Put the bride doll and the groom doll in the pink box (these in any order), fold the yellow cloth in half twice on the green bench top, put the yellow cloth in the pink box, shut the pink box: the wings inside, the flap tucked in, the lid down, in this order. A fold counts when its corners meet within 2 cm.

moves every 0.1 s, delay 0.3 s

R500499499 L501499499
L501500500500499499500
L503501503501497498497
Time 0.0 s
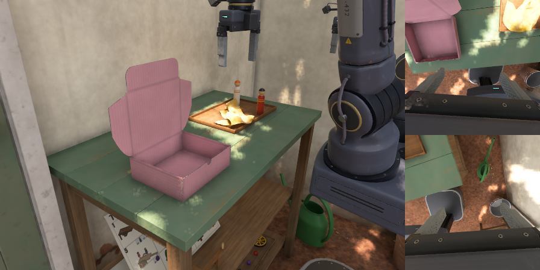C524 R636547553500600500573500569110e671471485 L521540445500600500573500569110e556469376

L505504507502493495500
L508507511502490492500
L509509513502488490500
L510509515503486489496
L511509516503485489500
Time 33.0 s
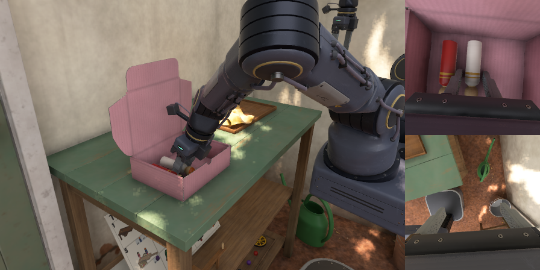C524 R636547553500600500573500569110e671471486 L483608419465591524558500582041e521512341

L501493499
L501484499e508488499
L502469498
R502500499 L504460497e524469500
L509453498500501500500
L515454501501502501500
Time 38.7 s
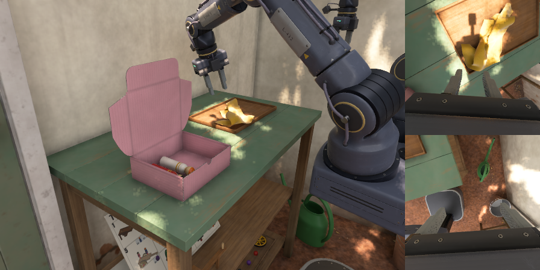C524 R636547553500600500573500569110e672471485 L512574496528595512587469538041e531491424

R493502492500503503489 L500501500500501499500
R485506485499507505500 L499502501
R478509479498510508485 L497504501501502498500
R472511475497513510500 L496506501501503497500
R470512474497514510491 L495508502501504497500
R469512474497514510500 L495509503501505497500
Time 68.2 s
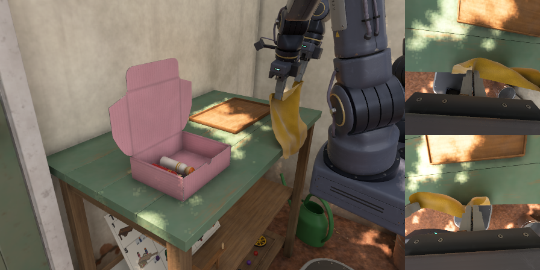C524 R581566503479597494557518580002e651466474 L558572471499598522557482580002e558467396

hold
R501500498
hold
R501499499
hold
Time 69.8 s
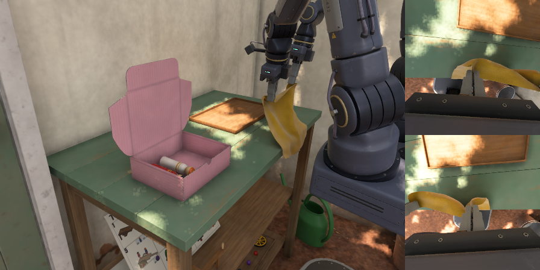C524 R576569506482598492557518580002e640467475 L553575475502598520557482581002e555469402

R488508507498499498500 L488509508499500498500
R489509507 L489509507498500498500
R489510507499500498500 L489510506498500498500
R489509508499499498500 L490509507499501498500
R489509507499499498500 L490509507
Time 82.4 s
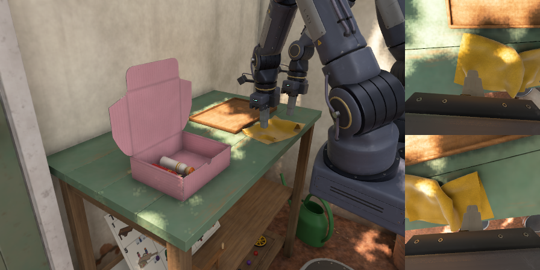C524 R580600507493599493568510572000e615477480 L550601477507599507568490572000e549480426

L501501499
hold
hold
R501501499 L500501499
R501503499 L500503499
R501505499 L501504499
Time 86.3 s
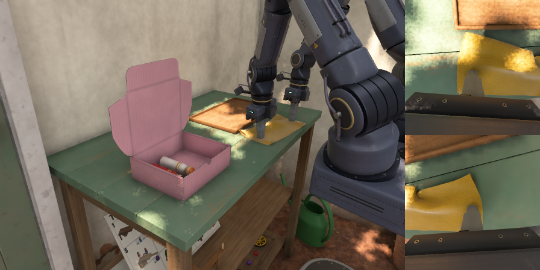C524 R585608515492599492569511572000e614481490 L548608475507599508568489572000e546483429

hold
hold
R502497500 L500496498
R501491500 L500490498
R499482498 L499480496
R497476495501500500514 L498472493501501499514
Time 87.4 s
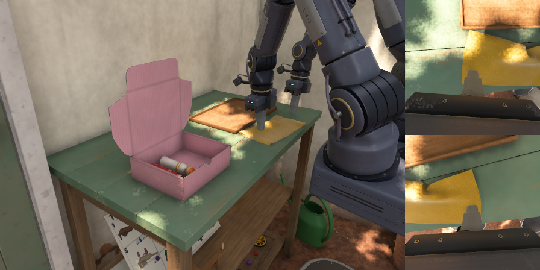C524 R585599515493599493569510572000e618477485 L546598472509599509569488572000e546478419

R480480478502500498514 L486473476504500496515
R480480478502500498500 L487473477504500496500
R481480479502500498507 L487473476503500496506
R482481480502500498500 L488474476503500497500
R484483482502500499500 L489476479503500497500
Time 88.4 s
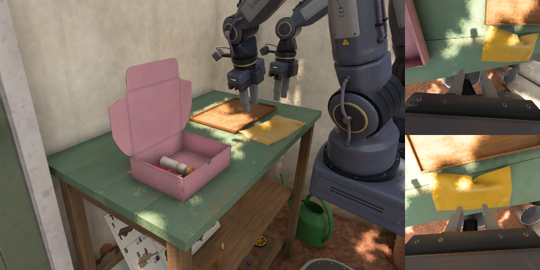C524 R565579495499600500569501572037e617472461 L533572449521595522566470569031e551470380

hold
hold
L502500499500500500497
R501499500500500500497
L501500500
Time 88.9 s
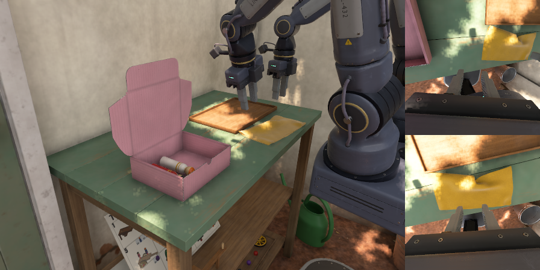C524 R564578494499600500569500572040e617472460 L532570448522595522566469569036e552470379

L501499500500500500507
L501499500
hold
hold
hold
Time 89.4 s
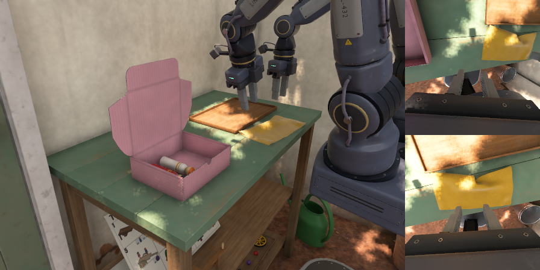C524 R564578494499600500569500572039e617472460 L532570448522595522565469569033e552470379

R501500500
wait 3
R499503498
R496506494500500500504
R490512489500501500500e485508492
R486517485500502500500
R483520483500502500500 L501499500
R483521482500502500500
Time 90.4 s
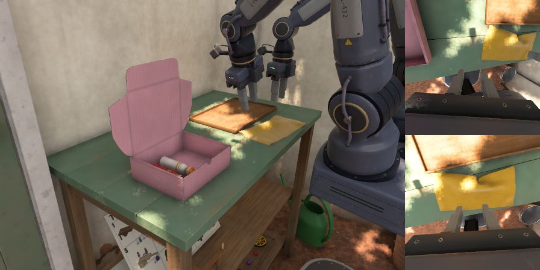C524 R563580493500600500569500572039e616473460 L532570448522595522565469569033e552470379

R483521481500502500500
R483522481500502501500
R483522482500502501503
R485522484500502501500
R489524489500502500500
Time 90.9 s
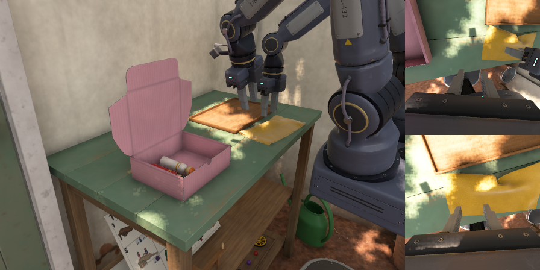C524 R553591484500600500572500569043e605480455 L532570448522595522565469569033e552470379

R493525493
R497520497499500501496
R500513499
R502506500500500501500
hold
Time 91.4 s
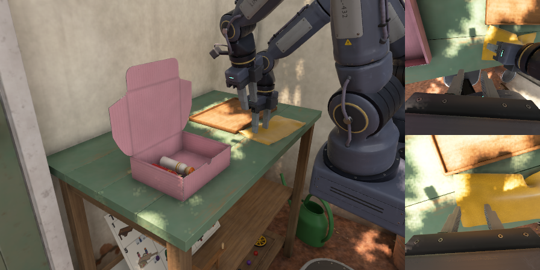C524 R547603478500600500574500567046e596488452 L532570448522595522565469569033e552470379

hold
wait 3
R501501500
R501502500
R501504500
R501504500
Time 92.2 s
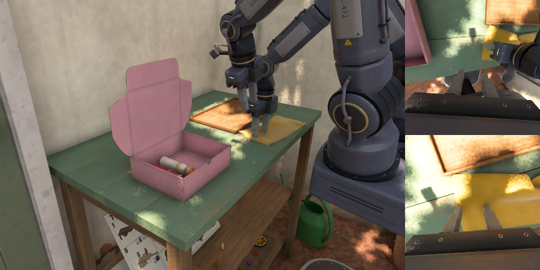C524 R547606477499600500574501567042e594490452 L532570448522595522565469569033e552470379

R501504500
R501503500
R501502500
hold
hold
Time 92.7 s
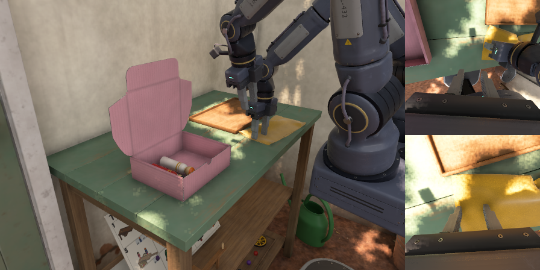C524 R547608478499600500574501567042e593491453 L532570448522595522565469569033e552470379

R501502500500500500493
hold
hold
R502502500500500500504
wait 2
R502502500501500499495
R503502501
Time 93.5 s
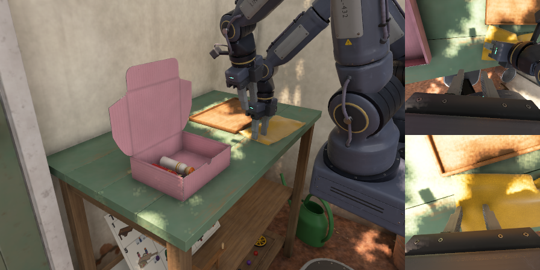C524 R547608478499600500574501567036e593491453 L532570448522595522565469569033e552470379

R504502502500500500490
R505503503
R506503503500500500490
R505502502500500499493
R505502503500500499490
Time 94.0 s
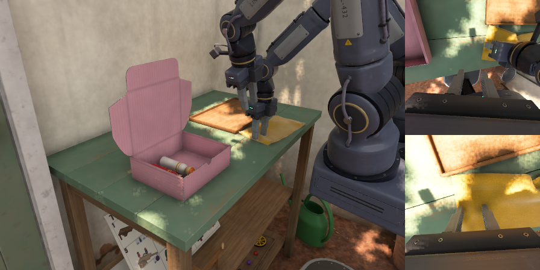C524 R547608478499600500574501567037e593491453 L532570448522595522565469569033e552470379

R505502503e498502497
R506502503501500500490
R505503502501500500490
R505503503500500499492
R506503503500500499500
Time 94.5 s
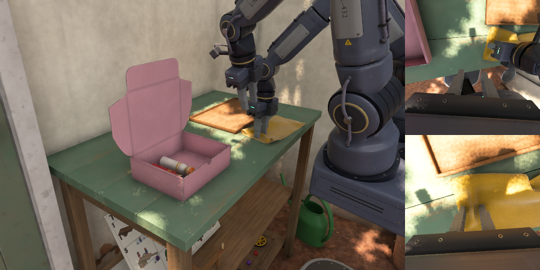C524 R548608479499600499574501567020e593490454 L532570448522595522565469569033e552470379

R506503503500500499491
R506503503501500500494
R506503503
R505503503
R505503503500500499495
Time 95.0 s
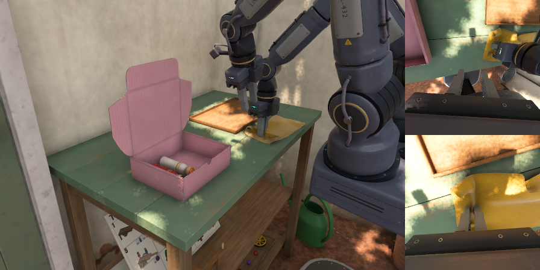C524 R549608480499600500574501567007e593490454 L532570448522595522565469569033e552470379

R505502502
hold
hold
hold
R503502501500500499515
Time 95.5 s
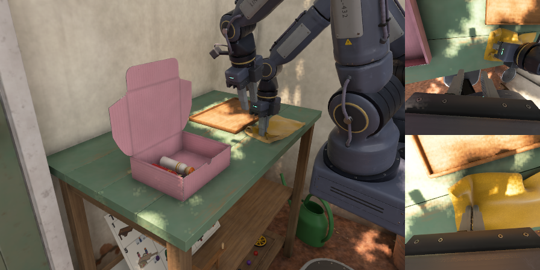C524 R550608481499600500574501567002e594489455 L532570448522595522565469569033e552470379

R503501501500500499512
R502501500
R500501498500500500519
R499501497
R498501496500500500515
R498501496
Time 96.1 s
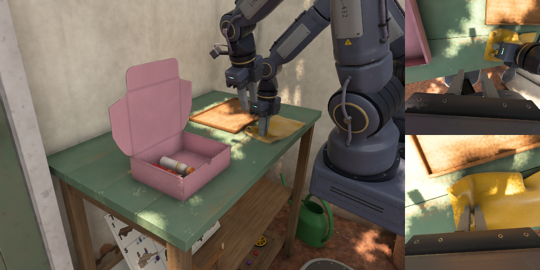C524 R550608481500600500574501567014e594490455 L532570448522595522565469569033e552470379

R497501496500500500509
R497501496
R498501496500500500507
R498501496
R498501496
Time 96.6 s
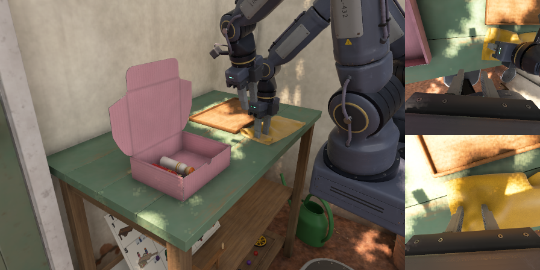C524 R549608479499600500574501567035e593490454 L532570448522595522565469569033e552470379

R498501496
R498501497
R499502498
R500501499
R502497499
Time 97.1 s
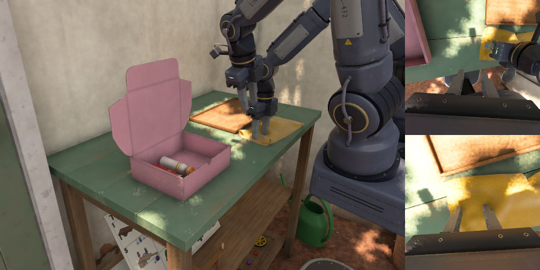C524 R547608478499600500574501567042e592491452 L532570448522595522565469569033e552470379

R502492499500500500508
R502485500
R502480501501500500513
R502481500
R501486499500500500500 L502500500
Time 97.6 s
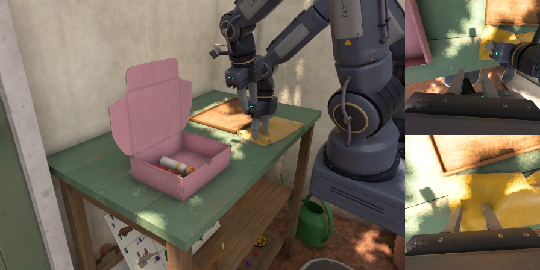C524 R547606477500600499574501567042e593490452 L532570448522595522565469569033e552470379

R501492500
hold
hold
L501499500
hold
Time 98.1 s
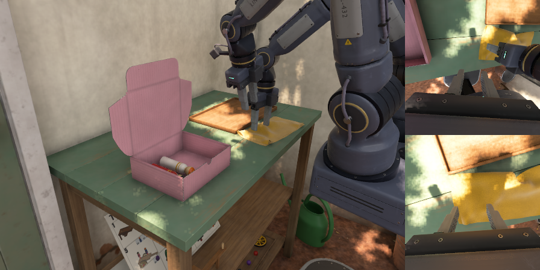C524 R547599477500600500574500567055e597487451 L532570448522595522565469569033e552470379

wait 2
R500502498501500500500
R498504497501500499500
R496507495502500498500
R496509493502500497500
R496511492503500497500
R496510493503500497503
R496508495
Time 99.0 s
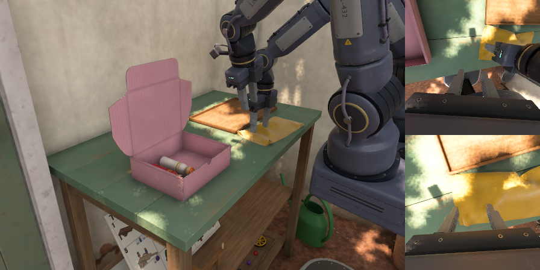C524 R546601476501600501574498567055e595488449 L532570448522595522565469569033e552470379

R497505496501500499500
R499502498
R501500499501500500497
hold
R502500500500500500500
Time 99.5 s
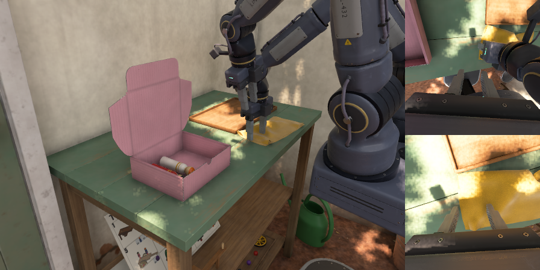C524 R543606473506600505574492567057e591494445 L532570448522595522565469569033e552470379

R501500500
hold
hold
hold
R501501500
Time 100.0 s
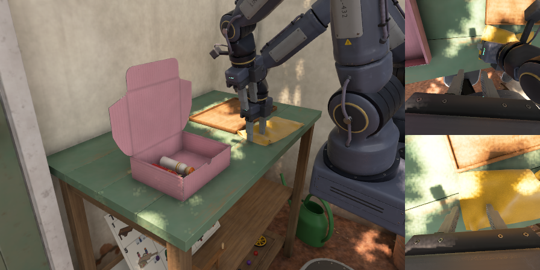C524 R543606473506600506574492567054e591494444 L532570448522595522565469569033e552470379

R501502500
R501504500
R501504500
R501504500
R501504500
hold
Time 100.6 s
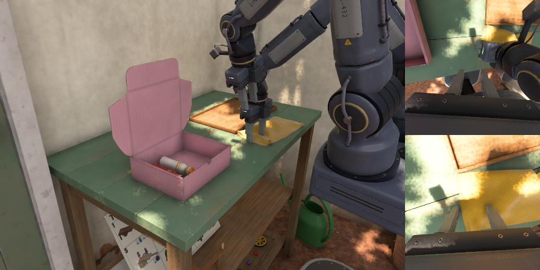C524 R543608473506600506574492567054e590495444 L532570448522595522565469569033e552470379

hold
R501504500500500500500
R502504500499500501503
R502504500499500502503 L501499499
R502503501499500501494
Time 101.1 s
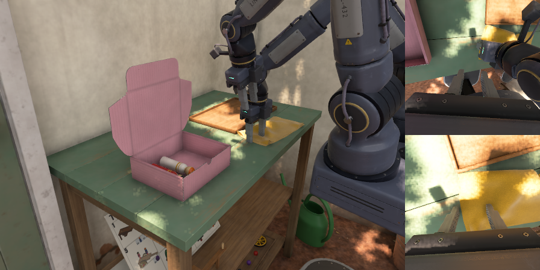C524 R543608473505600505574493567054e590495445 L532570448522595522565469569033e552470379

L500498498
R501503500500500500486 L500498497
R502502501 L499498497501500500500
R506502504501500499494 L500498497
R506502504 L500498498501500499500
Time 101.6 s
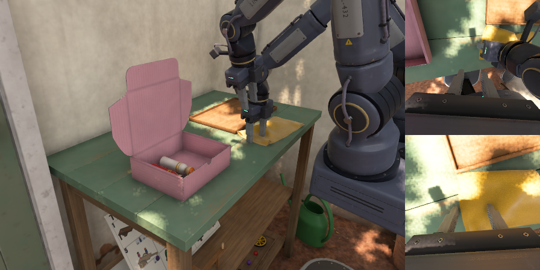C524 R543608473503600502574496567050e590494447 L532570447522595522565469569033e552470379

R506502504501500499492 L499498497
R506502504 L498498496
R506502504501501499495 L499498496
R506502504 L500498497501500499500
R505502504501500499494 L499498497
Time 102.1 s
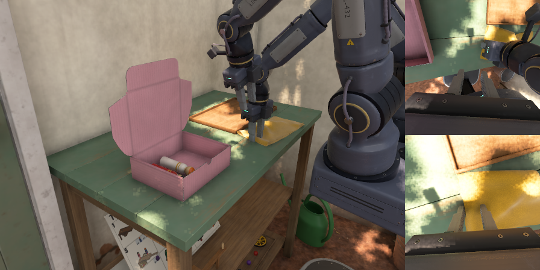C524 R543608473502600503574496568031e591494447 L530569446523594524565467568033e552470378

R506502504 L499498497
R505502503500500500494 L499499497
R506502503 L499499496501500500500
R504502502500500500496 L498498496501500499500
R505502503 L498498496
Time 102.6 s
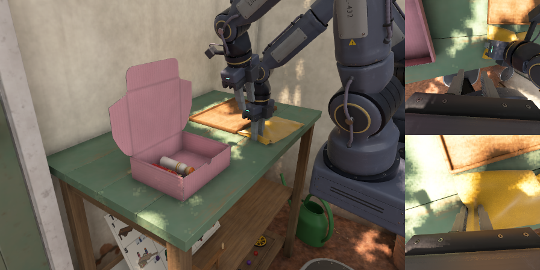C524 R545608475503600503574495567015e591493448 L529569444524594525565466568033e553470377

R504502503500500500497 L499498497
R505502503 L500498497501500500500
R504502502 L499498497
R504502503 L499498497501500499500
R504502503
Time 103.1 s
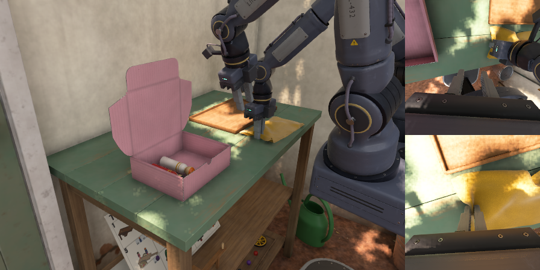C524 R546608476503600503574496567007e591493449 L528568442525593526564464568033e553470376

R505502503 L500499499
R505502503 L500499499
hold
L501499499
hold
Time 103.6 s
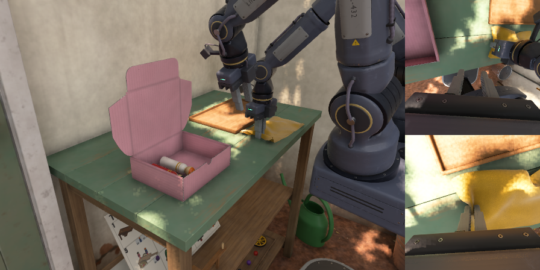C524 R547608477503600503574496567006e592492450 L527568441526593527564463567033e554470375

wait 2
R503499501
R504495501499500501500
R504489502498500502500
R503484502497500503500
R504482504497500504500e514486508
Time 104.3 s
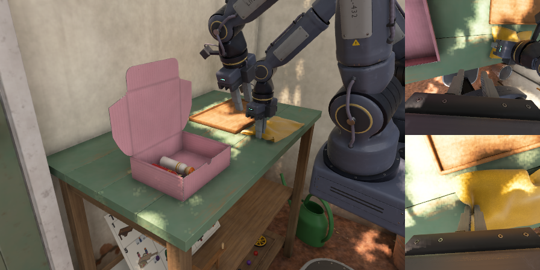C524 R548608477503600503574496567006e592492450 L527568441526593527564463567033e554470375

R506482505496499504500
R508482506496499505500
R508483507496498505500
R509483508496498504500
R509484509495498504500
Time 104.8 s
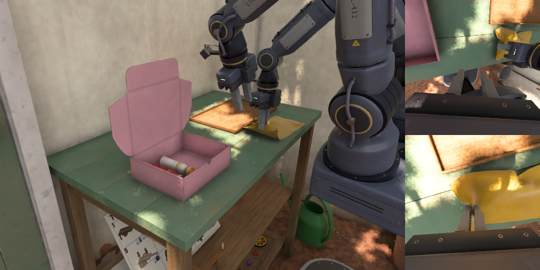C524 R550599479496600496573506568006e600484456 L527568441526593527564463567033e554470375

R509486509495499505500
R510489510495499506500
R512491511494499506500
R513492512494498506500
R513492512494498506500
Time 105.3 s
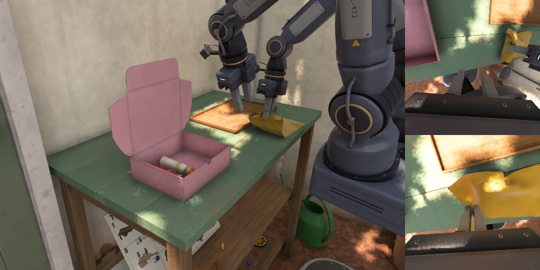C524 R553592483488599489570516569006e607478464 L527568441526593527564463567033e554470375

R513493511494499506500
R513494511493499506500
R513496512493498506500
R514499512493498506500
R514502512494498506500
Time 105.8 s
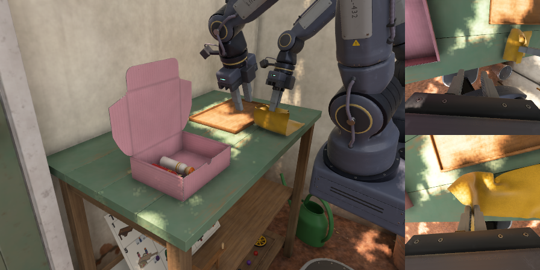C524 R560589489478595478566531568006e618475476 L527568441526593527564463567033e554470375

R513503511494499506500
R513503511494499506500e509504519
R511502508495499504500
R508501506497499503500
hold
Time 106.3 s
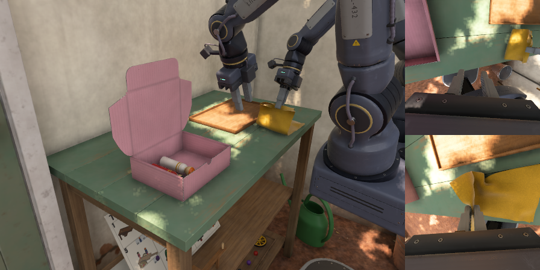C524 R566589496469589466560546566006e626475489 L527568441526593527564463567033e554470375

hold
hold
R501499500
hold
R502501501499500501500
R504503503498499501500
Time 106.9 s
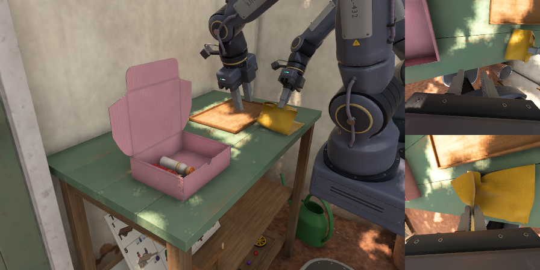C524 R568590498466586463558550565006e628476493 L527568441526593527564463567033e554470375

R507505505497499502500
R508506506497499503500
R509508507496500504500
R509508508496500504500
R509508508496499504500
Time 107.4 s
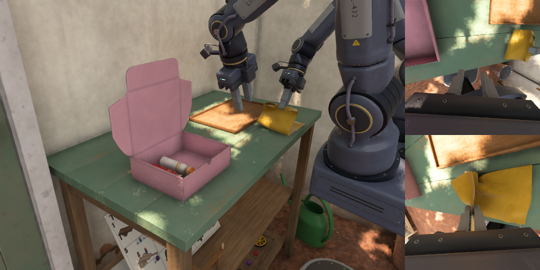C524 R570591500465585460556553564006e628478496 L527568441526593527564463567033e554470375

R508508508496499504500
R507509507496499503500
R507510505496499503500
R506511504496499504500
R506512505496500504500
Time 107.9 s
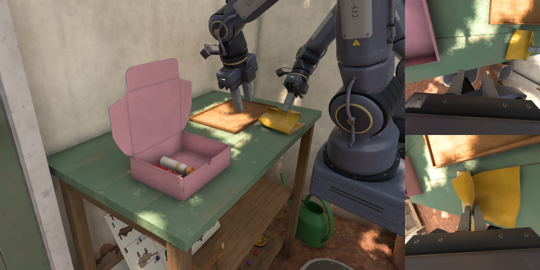C524 R574596504460579454551561560006e630482504 L527568441526593527564463567033e554470375

R505512506496500503500
R506511505496499503500
R505509504497499503500
R504506502498500502500
hold
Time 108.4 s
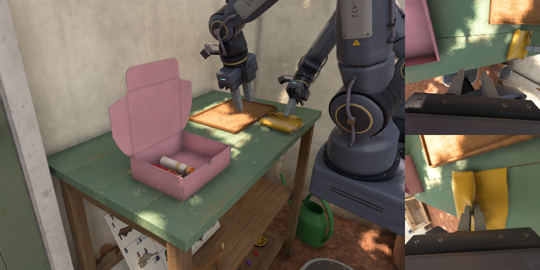C524 R577602507456573448547569556006e630489513 L527568441526593527564463567033e554470375

hold
hold
hold
R502500501
R504500503
R505500504
